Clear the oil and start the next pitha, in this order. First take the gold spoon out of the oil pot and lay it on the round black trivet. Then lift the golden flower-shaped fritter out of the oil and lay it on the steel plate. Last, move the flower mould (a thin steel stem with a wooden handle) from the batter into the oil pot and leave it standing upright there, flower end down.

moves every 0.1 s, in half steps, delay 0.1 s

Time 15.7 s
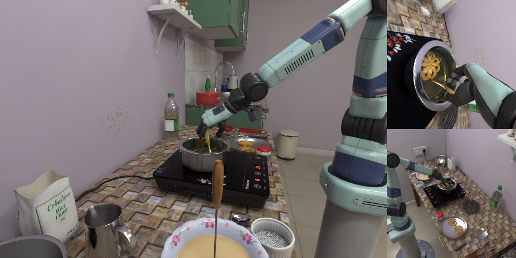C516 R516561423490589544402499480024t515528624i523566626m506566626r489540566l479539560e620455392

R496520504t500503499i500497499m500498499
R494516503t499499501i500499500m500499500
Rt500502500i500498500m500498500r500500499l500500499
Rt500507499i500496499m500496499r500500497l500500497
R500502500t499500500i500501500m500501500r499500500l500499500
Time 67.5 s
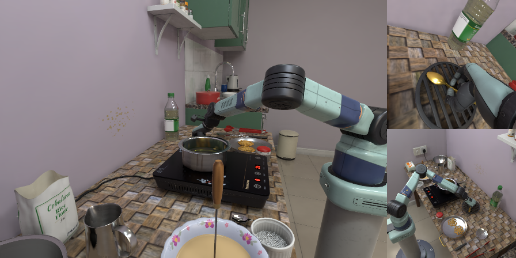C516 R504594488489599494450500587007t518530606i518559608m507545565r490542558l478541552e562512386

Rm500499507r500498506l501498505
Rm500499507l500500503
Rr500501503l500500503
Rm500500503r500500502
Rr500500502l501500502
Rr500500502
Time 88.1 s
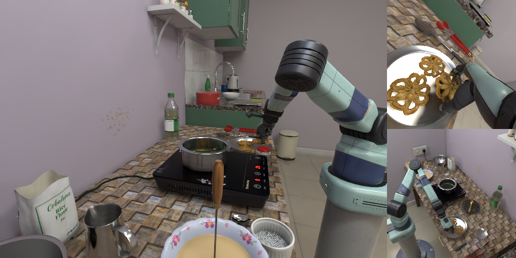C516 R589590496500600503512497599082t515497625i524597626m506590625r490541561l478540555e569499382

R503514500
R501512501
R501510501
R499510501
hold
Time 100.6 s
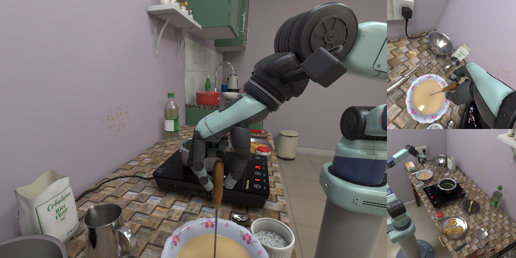C516 R512544320500600500400500509014t515531624i524560625m506561625r490540566l479539560e634510324

Rt500504500i500495500m500499500
Rt500499500i500495500m500501500
Ri500494500
Rt500505499i499498499m500496499l500500499
Rt500510498i499498498m499494498r500500497l500500497
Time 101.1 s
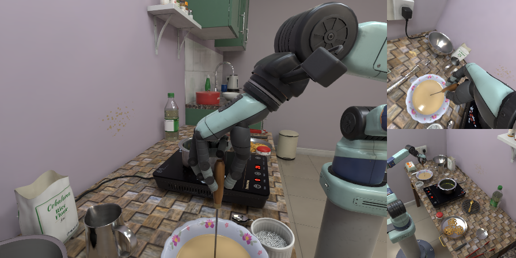C516 R512543320500600500400500509012t515531624i524554626m507561626r490540566l479539560e634510324

Rt500508498l501500497
Rt500507498i500498499r500500497
Rm500494498r500500497l501501497
Rr500500497
Ri500499500r500500497l500500498
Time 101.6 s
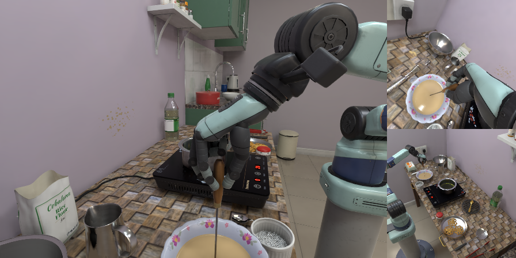C516 R512544320500600500400500509008t516533624i524553624m506560626r490540562l479540555e634510324

Rr500501497l500500498
hold
hold
Rt500503499i499500500m500497499
Rt500501500i500501500m500499500r500499501l500500501
Rt500498500i500502500m500502500
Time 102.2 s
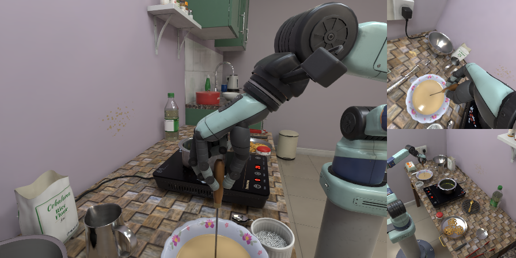C516 R512543320500600500400500509009t516533624i523553625m506560626r490541558l479540553e634510324

Rt500496500i501504500m500504500
Rt500492500i501512501m500508500r500500502l500500501
Rt500494500i500512501m500506500l500500503
Rt500498500m500503499r500500502
Rr500500502l500500503
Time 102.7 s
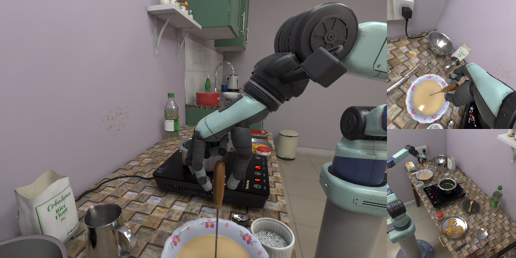C516 R512544320500600500400500509026t516525624i524565625m506568626r491540561l478540556e634510324

Ri500501500r500500502
Rr500500502l500500502
R500500503r500500502
Rr500500502
R500500506r500501502l501499501
R500500506
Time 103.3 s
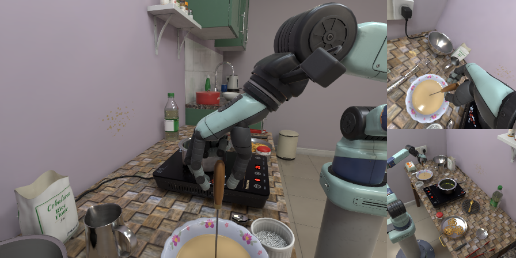C516 R512544320500600500400500509026t516526624i524567626m506568625r491540565l478539559e634510324

R502500507
hold
hold
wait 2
Rt499505500i500494500m500496500
hold
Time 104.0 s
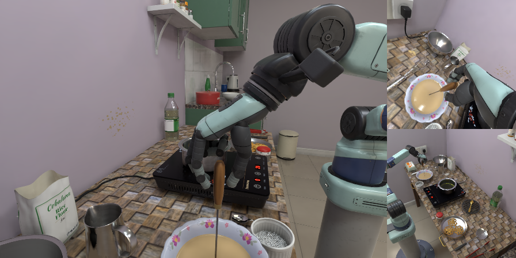C516 R512544321500600500400500509026t516526624i524567626m506568625r491540566l479539560e634510324

Rt500505500i500494500m500495500
Rt500504500i500494500m500495500
Rt500504500i500494500m500495500
Rt500499500i500499499m500495500
Rm500495500
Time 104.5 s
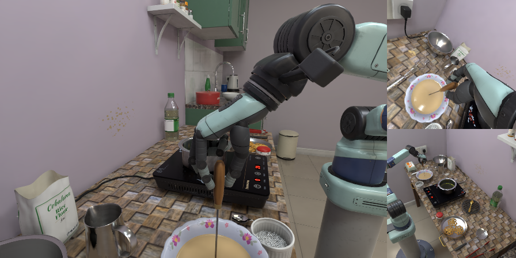C516 R512543321500600500400500509013t515532625i524559626m506560625r491540566l479539560e634510324

Rm500495500
Rm500495500
Rm500495500
Rt501507499i499498500m500499499l500500499
Rt500508498r499500497l500500498
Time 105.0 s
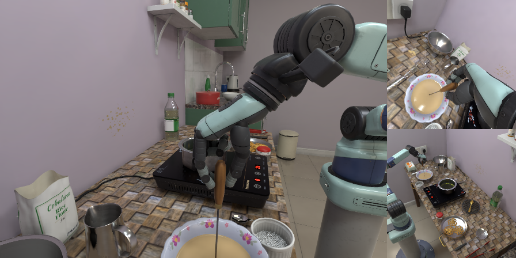C516 R512544321500600500400500509012t515530625i524559625m506553626r491540566l479539560e634510324

Rt500508498l500500497
Ri499496499m500499499r500500497
Rt501507498i499495498m500497498r500500497l501501497
Rr500500497
Rm500498499r500500497l501501498
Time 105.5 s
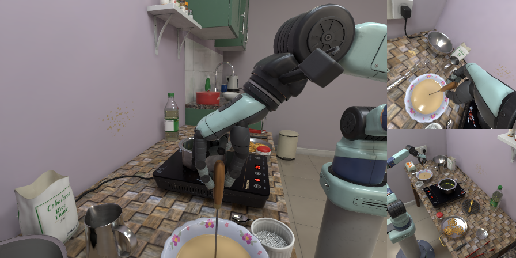C516 R512544321500600500400500509009t515533624i524560626m506554625r490540562l479539556e635510324

Rr500501497l500500498
hold
Rl500501498
hold
R500496500r500501499l500501499
R500494500
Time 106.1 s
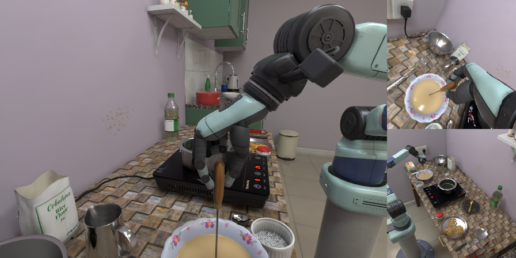C516 R512544321500600500400500509009t515533624i524560625m506554625r490541558l479541552e634510324

R500488500e499502499
R500484500
R500478500
R500474500
R500468500
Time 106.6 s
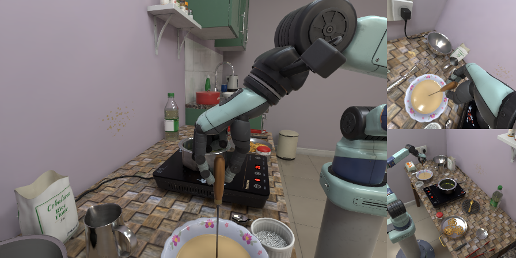C516 R512541321500600500400500509009t515533624i524560625m506554625r490542557l478541552e634510324

R499466501
R501462501
R501462501t500507498i499495498
R500462500t500508498i499494498r499501499
R499466501t501509498m500497499l500501499
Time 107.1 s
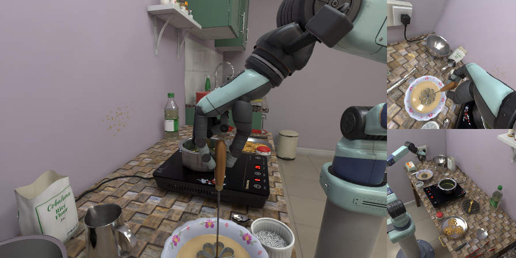C516 R513534321500600500400500509009t514533624i524560625m506554625r490542557l478541552e633507325

R499472501t501509497i499493498
R500478500
R499482499
R499486499
hold
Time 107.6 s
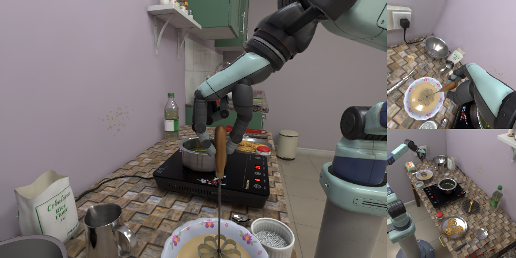C516 R512529321500600500400500509009t514533624i524559625m507554625r489543556l478542551e632504326

hold
hold
hold
R500492503
R500486506
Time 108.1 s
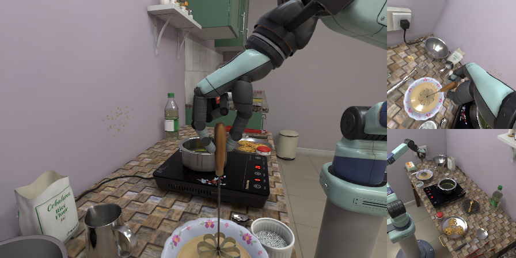C516 R512528321500600500400500509009t514533624i524559625m507553625r489543556l478542551e632504327

R502476510
R503468514500502500500
R502458518
R502448521e492482512
R501436523499502501500
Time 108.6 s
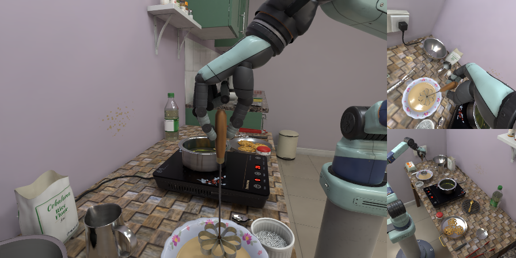C516 R513522324500600500400500510009t514533624i524559625m507553625r489543556l478542551e631501328

R502428524500504500500
R502426527
R501430531500504500500t502509498r500501499
R501436540
R498446548499504499500
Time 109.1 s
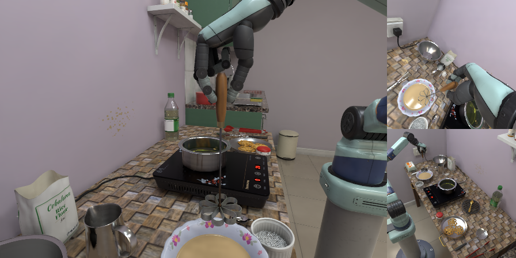C516 R513508329499600500401499512009t515533624i524559625m507553625r490543556l478542551e629495332

R497456558
R496470565500504500500
R496480574500504500500
R496488579500504500500e495488511
R498494584500504500500
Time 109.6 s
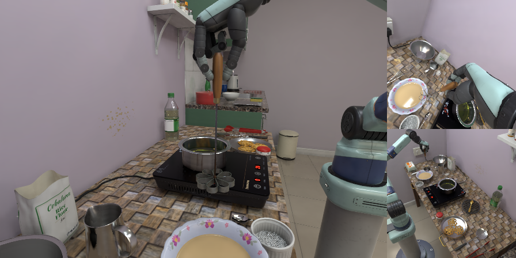C516 R512502342500600499401500514009t515533624i524559625m507553625r490544556l478542551e627490336

R499498585500504500500
R499500585500504500500
R499498588500504500500
R496498588500504500500
R496498588501504501500
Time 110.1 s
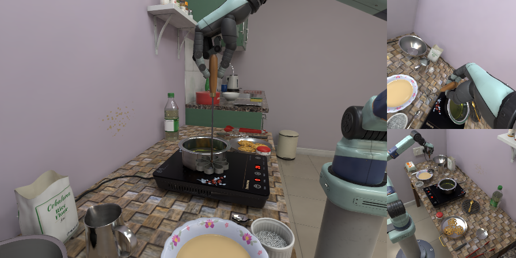C516 R512502357500600499401500517009t515533624i524559625m507553625r490544556l478542551e626487338

R496500588500506500500e485486516
R498500586e482488516
R498500586500504500500
R501498586500504500500
R501498586500504500500
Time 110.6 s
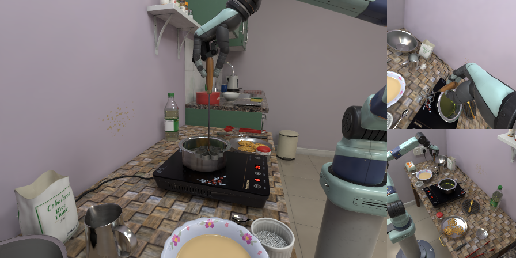C516 R511502374499600499402500520009t515533624i524559625m507553625r490544556l478542551e623484341

R501498586501504499500
R496498588503504500500
R496496588501504501500
R496496588501504501500e474484527
R498498586500504500500e472486529
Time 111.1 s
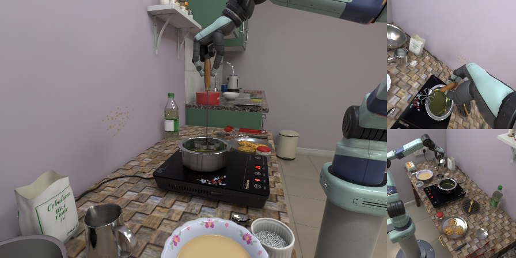C516 R511501392499600500403499522009t515533624i524559625m507553625r490544556l478542551e620480347

R499500585500504500500e472486529
R500502583500504500500e474484530
R500506575500504500500
R500512569500504500500
R500526555
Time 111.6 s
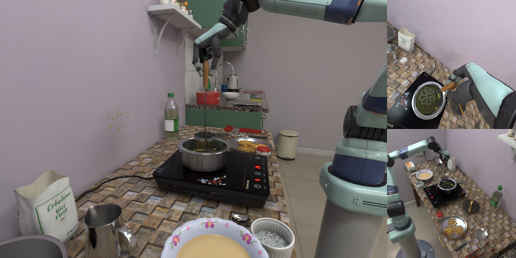C516 R510501408499600499403500525009t515533624i524559625m507553625r490544556l478542551e615477352

R498540542
R499558527500502500500
R499568516e493514487
R500572506
R499568499
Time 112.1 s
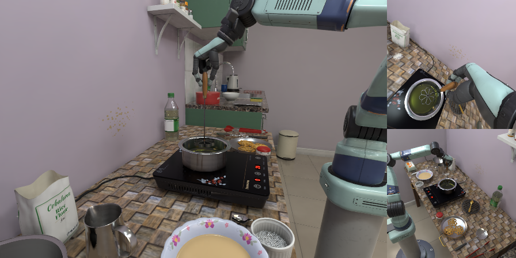C516 R510512415499600499404500526009t515533624i524559625m507553625r490544556l478542551e612477353

R499560499
R499550499
R499540501
R499530501
R499518501
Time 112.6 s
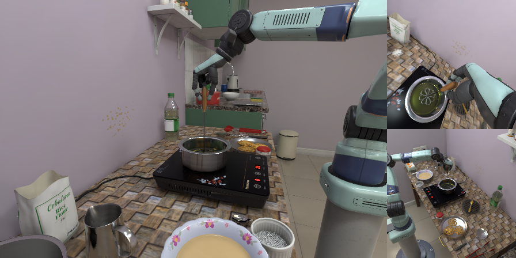C516 R510522415499600499403500526009t515533624i524559625m507553625r490544556l478542551e612479352

hold
hold
hold
hold
R501502501
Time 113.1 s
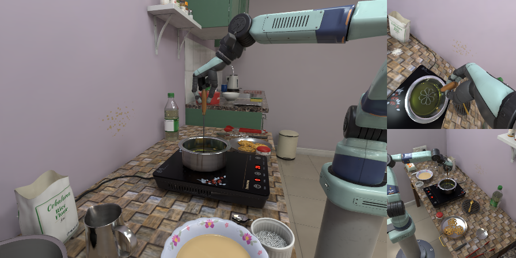C516 R510523415499600499404500526009t515533624i524559625m507553625r490544556l478542551e612479351

R501504501
R501508501
R501510501
R501510501
R501510501
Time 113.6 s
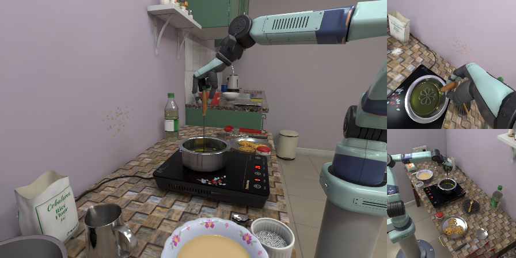C516 R510525415499600499404500526009t515533624i524559625m507553625r490544556l478542551e612479351

R500508500
R499506499
R499506499
R500506500
hold
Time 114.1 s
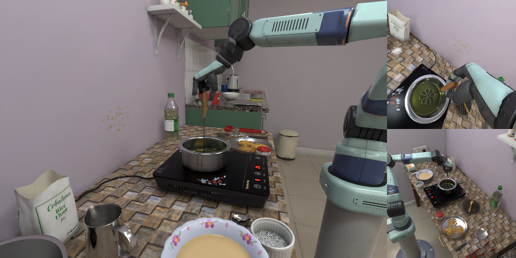C516 R510526415499600499404500526009t515533624i524559625m507553625r490544556l478542551e612479351

R503506500
R501506499e497506494
R500506500
R499506499
R499506501
